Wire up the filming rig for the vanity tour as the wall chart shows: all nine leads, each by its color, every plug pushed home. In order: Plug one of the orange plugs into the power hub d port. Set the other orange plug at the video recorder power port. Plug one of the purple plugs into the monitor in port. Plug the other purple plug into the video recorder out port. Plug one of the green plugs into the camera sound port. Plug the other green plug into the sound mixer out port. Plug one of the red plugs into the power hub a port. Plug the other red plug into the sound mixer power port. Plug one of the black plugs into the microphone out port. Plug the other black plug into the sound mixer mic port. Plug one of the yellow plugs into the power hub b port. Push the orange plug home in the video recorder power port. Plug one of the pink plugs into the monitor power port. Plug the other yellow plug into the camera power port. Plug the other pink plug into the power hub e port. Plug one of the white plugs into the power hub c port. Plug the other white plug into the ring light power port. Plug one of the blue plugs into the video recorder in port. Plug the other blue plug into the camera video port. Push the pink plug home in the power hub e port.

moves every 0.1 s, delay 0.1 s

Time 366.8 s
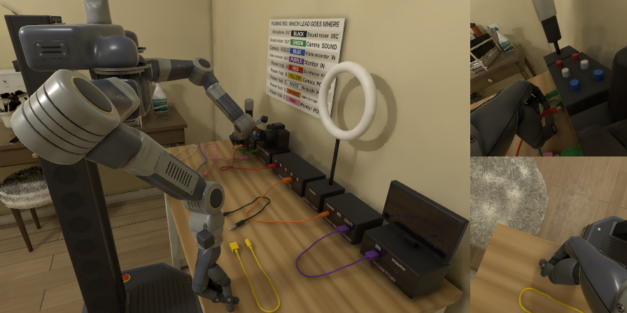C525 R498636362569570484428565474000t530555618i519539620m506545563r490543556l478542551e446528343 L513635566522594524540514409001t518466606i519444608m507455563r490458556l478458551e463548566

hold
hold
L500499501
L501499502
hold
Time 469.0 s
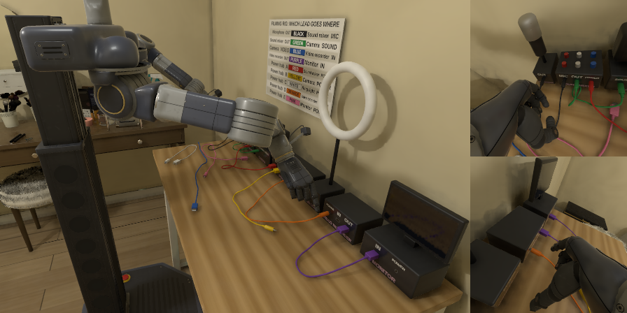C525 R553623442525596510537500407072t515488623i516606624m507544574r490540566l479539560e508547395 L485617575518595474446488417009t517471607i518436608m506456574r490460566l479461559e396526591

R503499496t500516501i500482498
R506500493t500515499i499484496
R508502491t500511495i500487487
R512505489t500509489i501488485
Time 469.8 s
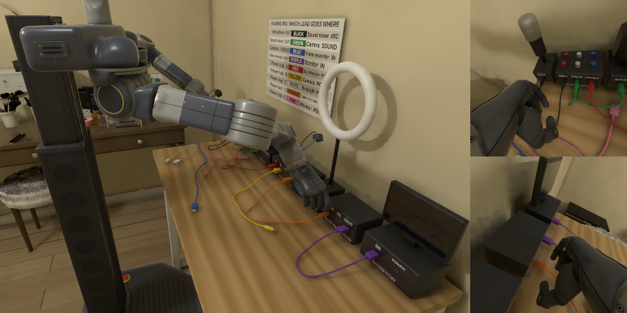C525 R563627435525596510537500407024t516518607i517571608m507544574r490540566l479539560e507548393 L485617575518595474446488417009t517471607i518436608m506456574r490460566l479461559e396526591

R509508495t501510499i501495500
R506505498t500500499i501496498m500500499r500500499l500500499
R503503498t500497500i500497500m499500500r500500499l500501500
Rt500500501r500499500
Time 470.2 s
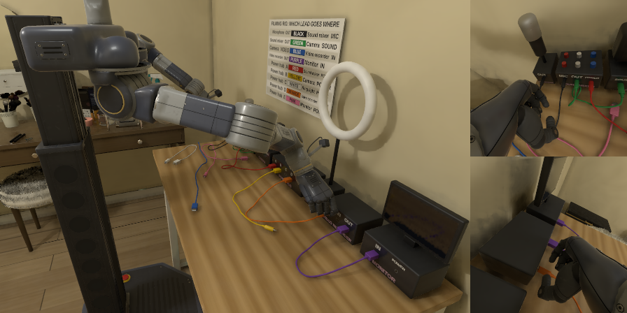C525 R566630433525596510537500407016t517524606i518566607m506544574r490540566l479539559e507549394 L485617575518595474446488417009t517471607i518436608m506456574r490460566l479461559e396526591

R499500499r500500501
Rt501504500
Rt501504498i501495498m501500499r500500499l500500499
R499500500t500502500i500499500m501500500r500500499l500499500
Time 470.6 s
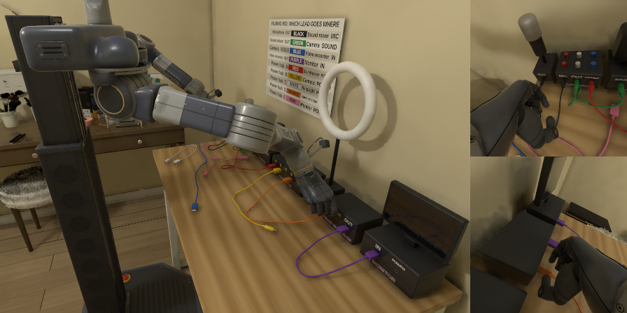C525 R566630433525596510537500407012t517527606i517565608m506544574r490540566l479540559e507549394 L485617575518595474446488417009t517471607i518436608m506456574r490460566l479461559e396526591

R499502500t500501500i500501500
R498505500m500500501r500500501
R498508499
R498511499
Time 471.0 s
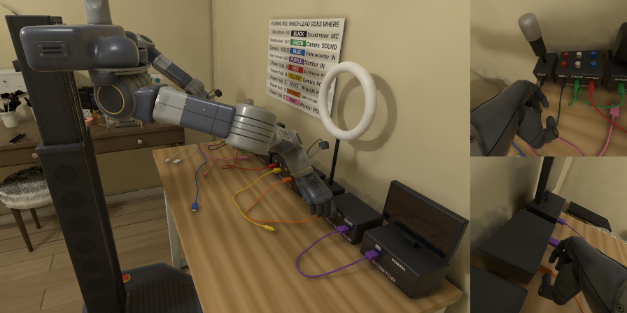C525 R566633433525596510537500407012t517528606i517566608m507543574r490540566l478539560e507551394 L485617575518595474446488417009t517471607i518436608m506456574r490460566l479461559e396526591

R499509499
R500506499
hold
R499500500
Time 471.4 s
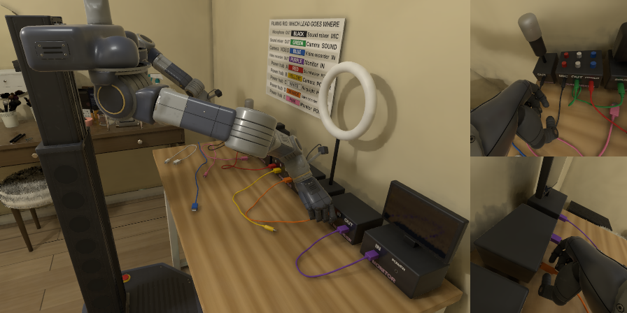C525 R566636433525596510537500407012t517528606i517566608m506543574r490540566l478539560e507553395 L485617575518595474446488417009t517471607i518436608m506456574r490460566l479461559e396526591

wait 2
Rt500504500i500496500
Rt500505500i500495500
hold
Ri501495500
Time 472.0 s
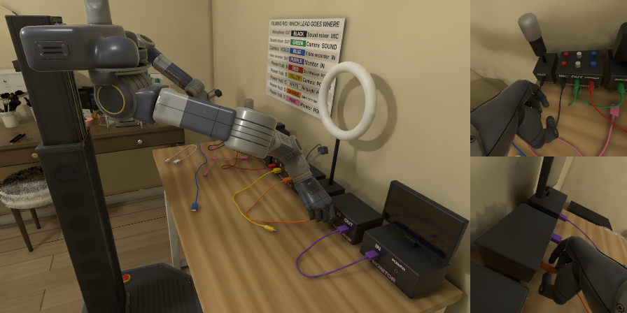C525 R566636433525596510537500407006t517532606i518563608m506543574r490540566l478539560e507553395 L485617575518595474446488417009t517471607i518436608m506456574r490460566l479461559e396526591

Ri501495500
Rt500496500i501495500
hold
Rt500503498i500497498m500500499r500500499l501500499
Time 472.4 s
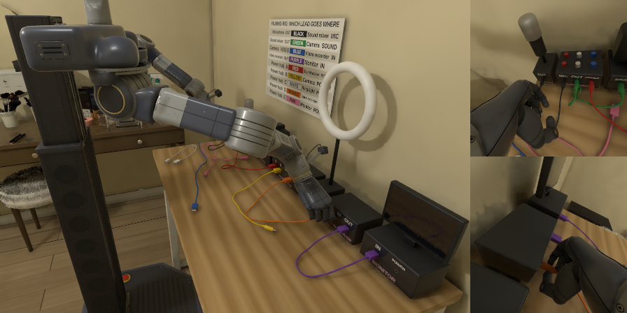C525 R566636433525596510537500407005t517531606i519558608m506543574r490540566l478539560e507552395 L485617575518595474446488417009t517471607i518436608m506456574r490460566l479461559e396526591

Rt501509497i501494496m500500497r500500497l501500497
Rt501512495i501492494
Ri502492495m500500497r500500497l501500497
Rt501510496i502490495m500500497r500500497l501501497
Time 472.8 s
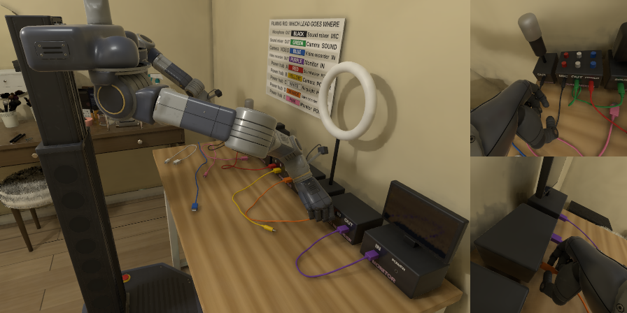C525 R566636433525596510537500407001t518534605i519557607m507544572r490540564l479539557e507553395 L485617575518595474446488417009t517471607i518436608m506456574r490460566l479461559e396526591

Rm500500497r500500497
Rm500500497r500500497l500500498
Rm500500497r500500497l500500498
hold
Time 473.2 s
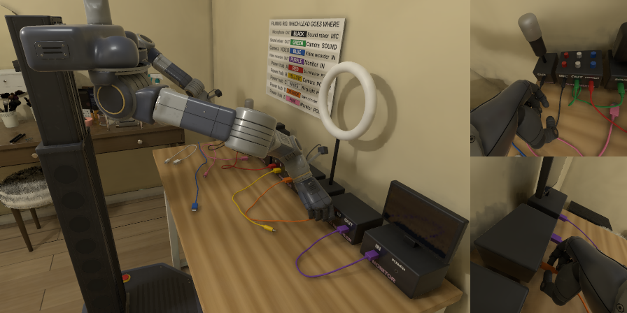C525 R566636433526596510537500407001t517534606i519557607m507544568r490540560l479539554e507552395 L485617575518595474446488417009t517471607i518436608m506456574r490460566l479461559e397526591

Rm500500497r500501498l500501498
hold
hold
R499499499498500504500m500501498r500501499l500501499
R498498499497500507500
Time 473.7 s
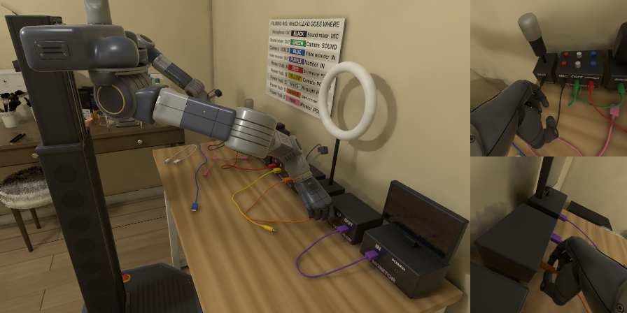C525 R566636433525596510537500407001t517534606i519556607m507544565r490541558l479540552e507552396 L485617575518595474446488417009t517471607i518436608m506456574r490460566l479461559e396526591

hold
R498499499r499501499l500501499
hold
hold
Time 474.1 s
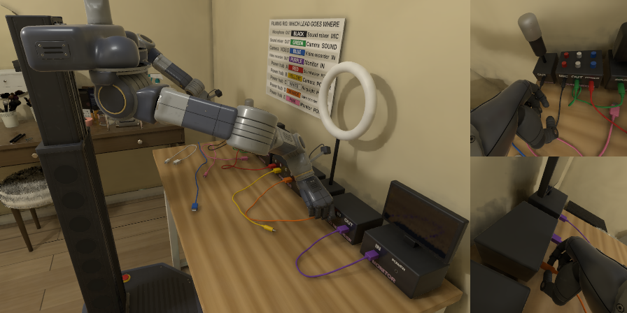C525 R566635433519598508537500407001t518534606i519556607m507545563r490542557l478542551e507552397 L485617575518595474446488417009t517471607i518436608m506456574r490460566l479461559e396526591

Rr500501499
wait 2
R500499499
R501498500
R502498500500501500500
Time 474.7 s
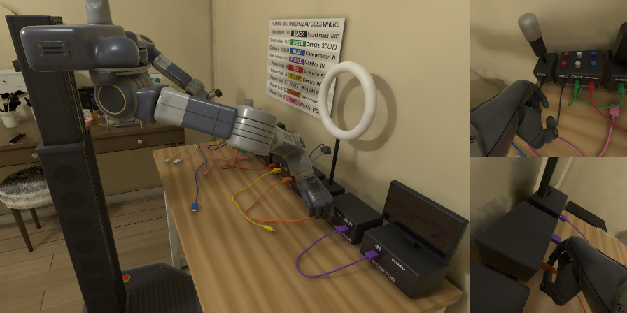C525 R566635433519598508537500407001t517534606i519556607m507545563r490543556l478542550e508552397 L485617575518595474446488417009t517471607i518436608m506456574r490460566l479461559e396526591

R503499501500502500500
R504500502500502500500
R504500502500502500500
R505500502
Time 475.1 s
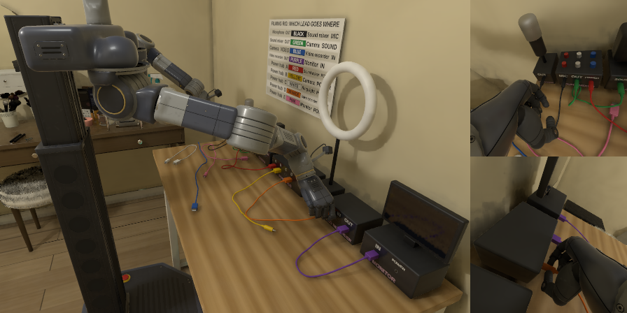C525 R566635433519598507534500406001t516535606i519557607m507545563r490543556l478542550e508552399 L484617575518595474446488417009t517471607i518436608m506456574r490460566l479461559e397526591

R505500502500501499500
hold
hold
hold
R504498502501500500500
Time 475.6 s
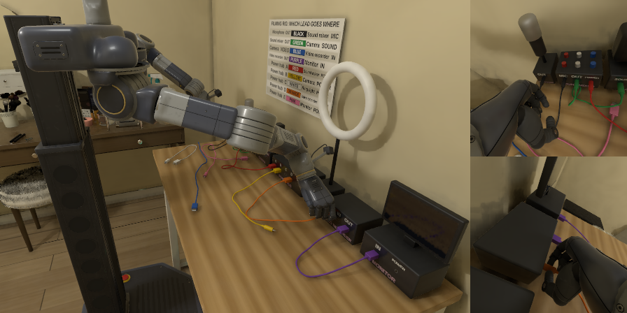C525 R567635433520598506533499406001t515535605i519557607m507545563r490543556l478542550e508553399 L484617575518595474446488417009t517471607i518436608m506456574r490460566l479461559e397526591

R505497503
R506496503500501500500
R506496503
R505497503
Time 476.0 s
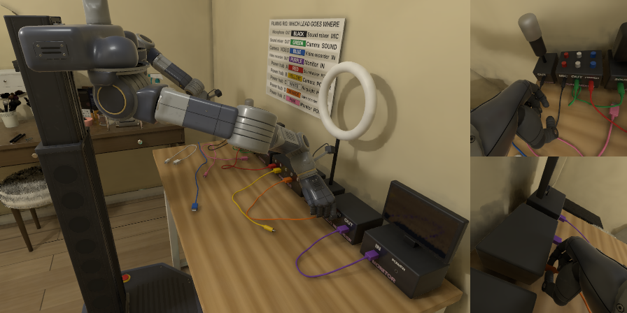C525 R567635434519598506531500405001t515535606i519557607m507545563r490543556l478542550e508553400 L485617575518595474446488417009t517471607i518436608m506456574r490460566l479461559e397526591

R505497502
Rt505509496r500501500
R505498502
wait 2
R503499500
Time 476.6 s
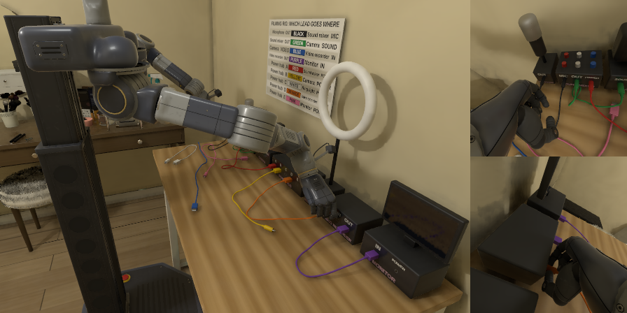C525 R568635434519598506531500405001t515535606i519557607m507545563r490543556l478542550e508553401 L484617575518595474446488417009t517471607i518436608m506456574r490460566l479461559e397526591

R501499500500498499500
R499499499500497499500
R499500499500497500500
R498500499500497500500
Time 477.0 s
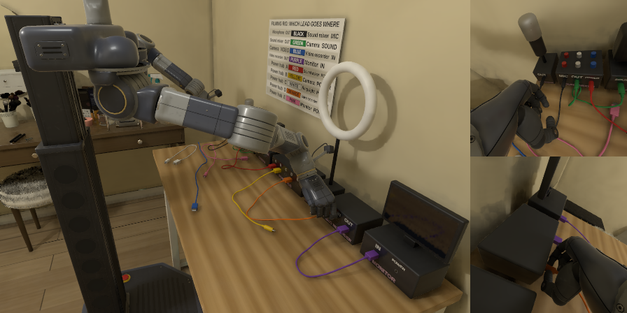C525 R567635434519598507535500406001t517535606i519556607m507545563r490543556l478542550e508552399 L485617575518595474446488417009t517471607i518436608m506456574r490460566l479461559e397526591

R497499499500497500500
hold
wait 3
R498500498
R497500497
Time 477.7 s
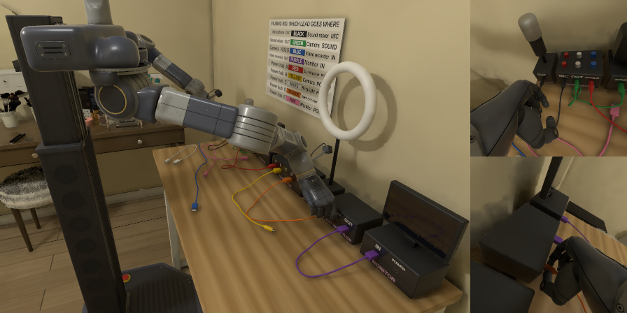C525 R567635434519598507537500407001t518534606i519556607m507545563r490543556l478542550e508552398 L485617575518595474446488417009t517471607i518436608m506456574r490460566l479461559e396526591

hold
hold
hold
R498500498t501505498i501495498
R499500498t499500500i500499500
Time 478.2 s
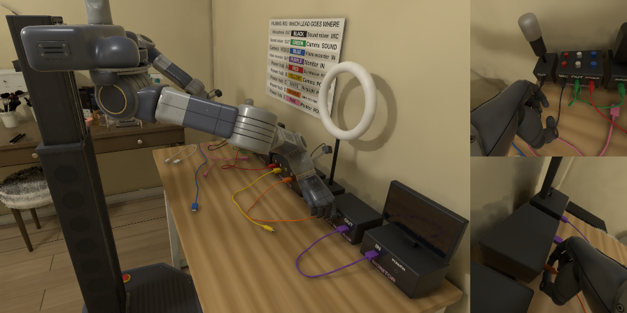C525 R567635434519598507537500407001t519534606i519556607m507545563r490543556l478542550e508552398 L485617575518595474446488417009t517471607i518436608m506456574r490460566l479461559e396526591

Rt500498500i500501500
Rt500497499i499503499
Rt500496501i499504499
Rt499494501i499507500m500499503r500499502l500499501
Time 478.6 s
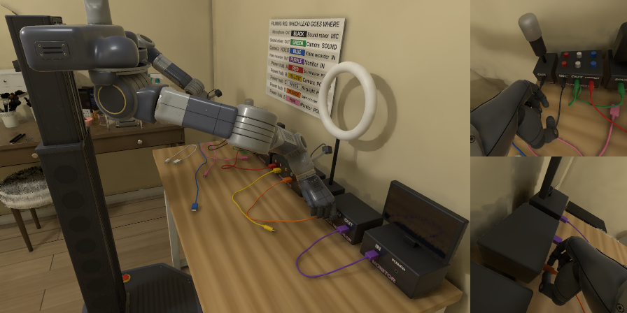C525 R567635433519598507537500407006t519531606i518559607m507545563r490543556l478542550e508552398 L485617575518595474446488417009t517471607i518436608m506456574r490460566l479461559e396526591

Rt499496500m500500506r500500504l501498505
Rt499500499m500500506r500499504l500498504
Rm500500506r500497504l501498504
Rm500499505r500497504l500499504
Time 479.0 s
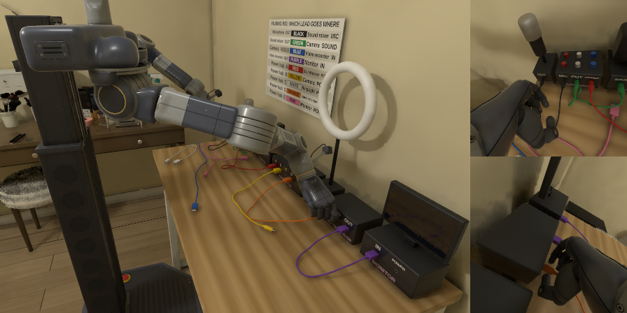C525 R567635433519598507537500407011t518528606i518565608m507544570r490542560l478540555e508552398 L485617575518595474446488417009t517471607i518436608m506456574r490460566l479461559e396526591

Rm500499504r500499504
R499496499r500501503l500501503
R498492499r500500502l501500502
R497487499r500500502
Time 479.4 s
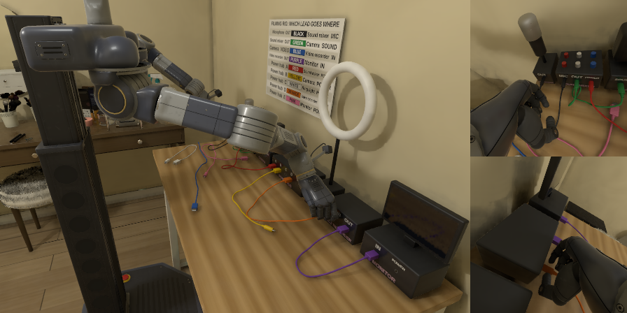C525 R567634433519598507537500407010t517529606i518565608m507543574r490541565l479539559e508551397 L485617575518595474446488417009t517471607i518436608m506456574r490460566l479461559e396526591

R496483498
R493481494501500499500e497492486
R490480488502500498500
R487481481502500497500
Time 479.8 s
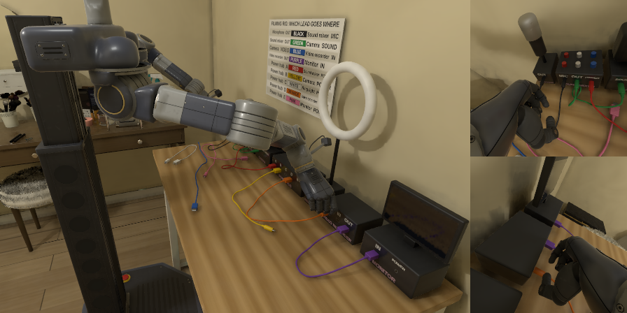C525 R564626431521597509537500407010t517529606i518565608m507543574r490540566l479539559e506547391 L485617575518595474446488417009t517471607i518436608m506456574r490460566l479461559e396526591

R486484476501500497500
R487490475501501498500
R490494478501501498500
R492497485
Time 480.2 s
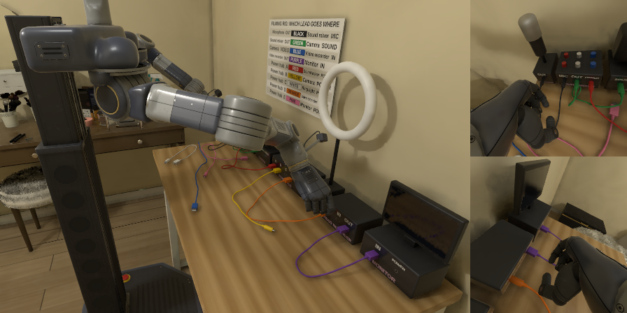C525 R559621421525596510536500407010t517529606i518565608m507543574r490540566l479539559e501542379 L485617575518595474446488417009t517471607i518436608m506456574r490460566l479461559e396526591

R495498491
R497499495
hold
R499499499
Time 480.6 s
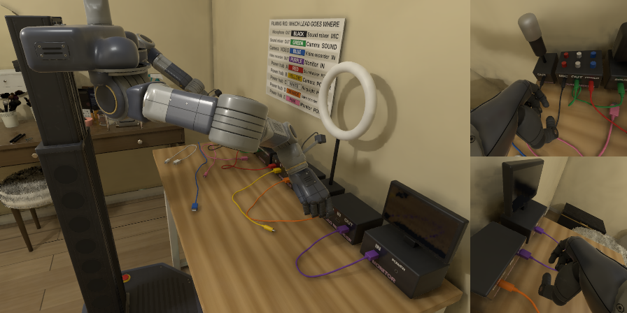C525 R557620418525596510536500407010t517529606i518565608m507543574r490540566l479539559e500541377 L485617575518595474446488417009t517471607i518436608m506456574r490460566l479461559e397526591

hold
Ri500501500
R498500501
R497500502500501500500
R496500503500502500500
R496499504501503499500
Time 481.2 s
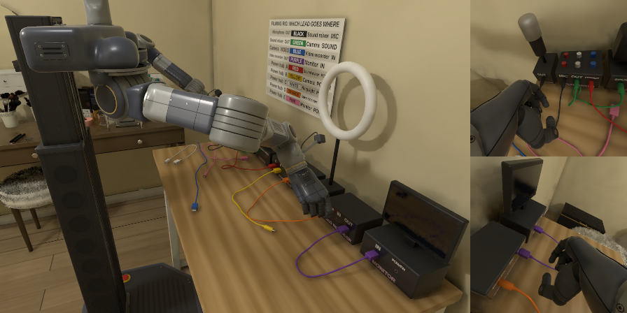C525 R557620419525596509535500406010t517529606i518566608m507543574r490540566l479539559e501542378 L485617575518595474446488417009t517471607i518436608m506456574r490460566l479461559e397526591

R495499504500503499500
R494499504500504500500
R494500505500504500500
R494500506500504500500
